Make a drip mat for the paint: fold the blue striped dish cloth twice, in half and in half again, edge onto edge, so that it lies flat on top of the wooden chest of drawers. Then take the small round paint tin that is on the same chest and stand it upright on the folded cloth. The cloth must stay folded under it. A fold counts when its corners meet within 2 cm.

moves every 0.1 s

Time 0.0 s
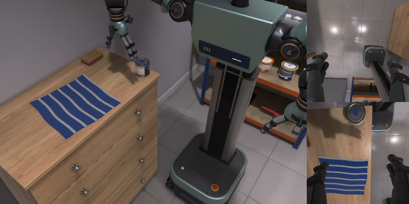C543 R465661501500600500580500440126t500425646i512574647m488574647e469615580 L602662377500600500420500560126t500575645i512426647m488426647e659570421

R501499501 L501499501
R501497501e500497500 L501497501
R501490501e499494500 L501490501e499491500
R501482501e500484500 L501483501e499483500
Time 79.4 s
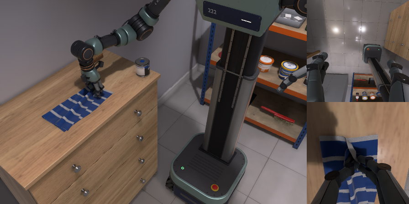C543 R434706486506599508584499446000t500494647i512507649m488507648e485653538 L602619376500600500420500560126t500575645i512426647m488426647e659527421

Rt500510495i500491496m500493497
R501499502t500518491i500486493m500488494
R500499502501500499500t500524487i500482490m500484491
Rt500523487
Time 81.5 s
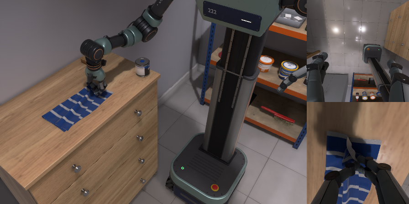C543 R436704486489599512593514467000t500496646i512506648m488504647e490656540 L602619376500600500420500560126t500575645i512426647m488426647e659527421

R507495500503485509500
R507496500502485510500
R507496500502485510500
R507495501502485510500
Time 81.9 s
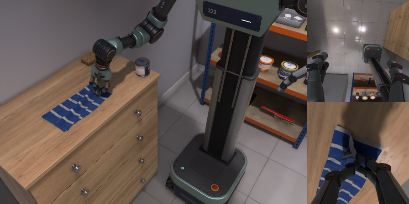C543 R438702485473596510595528489000t500496646i512506648m488504647e497660543 L602619376500600500420500560126t500575645i512426647m488426647e659527421

R508496501502485510500
R508497502501485510500
R508497503501485509500
R507498504500485509500
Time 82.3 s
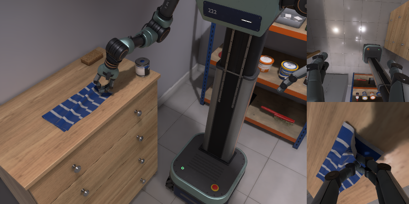C543 R441701486458591504590542511000t500497646i512506648m488504647e506662549 L602619376500600500420500560126t500575645i512426647m488426647e659527421

R507499504499485510500
R508500505499485510500
R508501505499486510500
R507502506499485510500
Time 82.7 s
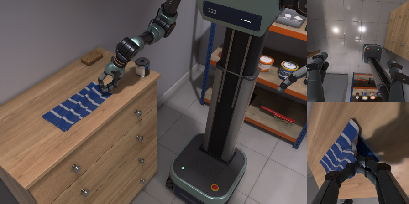C543 R444701487445583492578555530000t500497646i512506648m488504646e513662560 L602619376500600500420500560126t500575645i512426647m488426647e659527421

R506502506498485509500
R506502506498485509500
R506503507498485510500
R506503507497485510500
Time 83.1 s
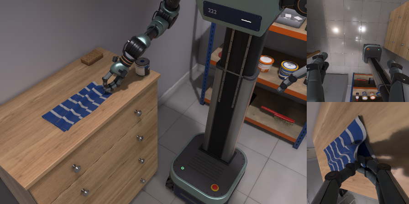C543 R446703489437574476561566544000t500497646i512506648m488504646e517657573 L602619376500600500420500560126t500575645i512426647m488426647e659527421

R506503507497485509500
R506504506498485509500
R505503505498487508500
R503502504499492505500
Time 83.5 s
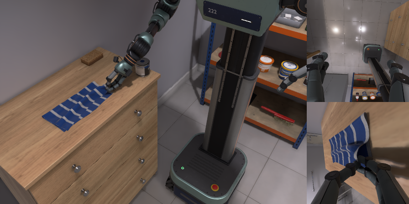C543 R448704491435565461543574553000t500497646i512506648m488504646e518650584 L602619377500600500420500560126t500575645i512426647m488426647e659527421

hold
hold
hold
hold
hold
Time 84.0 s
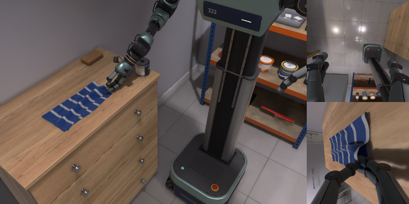C543 R448704491435565460541574553000t500497645i512506648m488504646e517649585 L602619376500600500420500560126t500575645i512426647m488426647e659527421

hold
hold
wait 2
Rt500520489
hold
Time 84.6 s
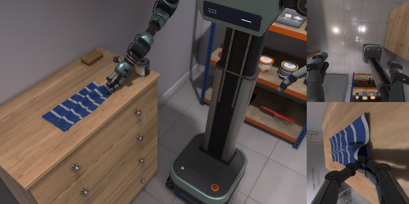C543 R448704491435565460541574553000t500498645i512507648m488505647e518649585 L602619376500600500420500560126t500575645i512426647m488426647e659527421

R501499501
hold
hold
hold
R503502500
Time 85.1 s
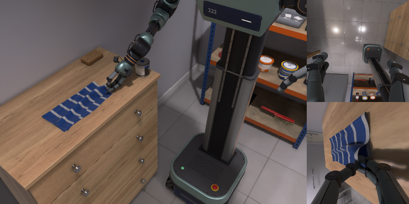C543 R448704491435565460541574553000t500498645i512507648m488505647e518649585 L602619376500600500420500560126t500575645i512426647m488426647e659527421

R506505500
hold
R502500500
hold
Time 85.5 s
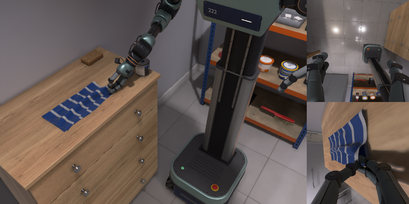C543 R450706491435565460541574553000t500498645i512507648m488505647e520650584 L602619376500600500420500560126t500575645i512426647m488426647e659527421

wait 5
Rt500518489i500482491m500485493
Rt500507494i500492494m500495496
Rt500489499i500507498m500510499
Rt500479500i500516498m500518500
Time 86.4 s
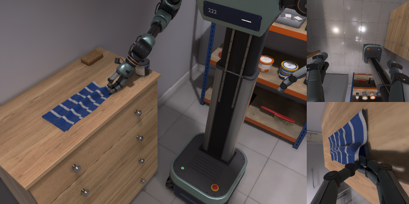C543 R449706491435565460541574553000t500496644i512508647m488507645e520650584 L602619376500600500420500560126t500575645i512426647m488426647e659527421

Rt500478501i500517499m500519501
Rt500487501i500512501m500511501
Ri500504501
Rm500504501
hold
Rm500505501
R501500502t500501500m500506501
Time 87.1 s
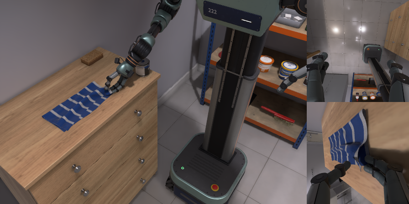C543 R449705490435565460541574553029t500475645i512523647m488520646e520650584 L602619376500600500420500560126t500575645i512426647m488426647e659527421

R503498503
R505494505m500506501
R508489506m500505501
R511484507m500500501
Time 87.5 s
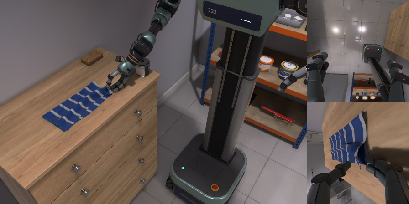C543 R451703492435565460542574553031t500476645i512523647m488526647e520648587 L602619376500600500420500560126t500575645i512426647m488426647e659527421

R513477508m500498500
R514471509m500497499
R513465509
R510465508
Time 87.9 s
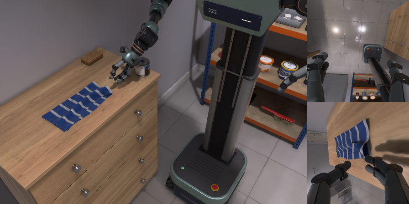C543 R457691495435565460541574553030t500476645i512523647m488524647e511637595 L602619376500600500420500560126t500575645i512426647m488426647e659527421

R507471505
R504477503
R503479503
R503484502
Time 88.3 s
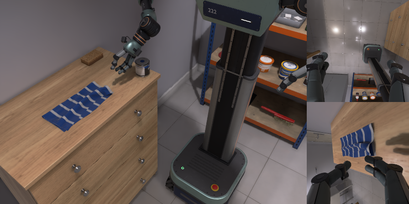C543 R459680497435565460541574553030t500476645i512523647m488523646e489617595 L602619377500600500420500560126t500575645i512426647m488426647e659527421

R502492501
R501497501
hold
hold
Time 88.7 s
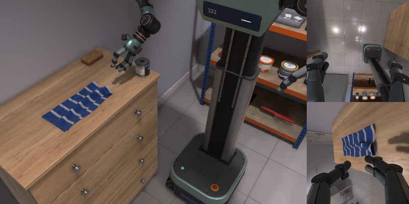C543 R459678497435565460541574553030t500476645i512523647m488523646e483611593 L602619376500600500420500560126t500575645i512426647m488426647e659527421

R490500493t500492500i500508500m500507500
R478501485500501500500
R476501482498505499500
R479501483496509498500
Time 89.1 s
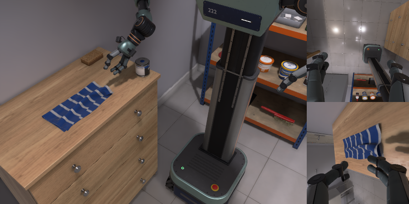C543 R452679492434565462544574551043t500469645i512530647m488529646e493627592 L602619377500600500420500560126t500575645i512426647m488426647e659527421

R485501486494513497500
R490500490493516496500
R493500493494517496500
R493500494494517495500
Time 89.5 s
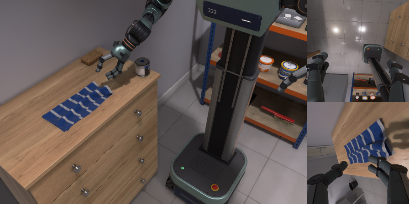C543 R446679487431566471558575533045t500468645i512531647m488530646e507650580 L602619376500600500420500560126t500575645i512426647m488426647e659527421

R493500494493517495500
R493501494493517496500
R493501495493517496500
R493500495494517496500
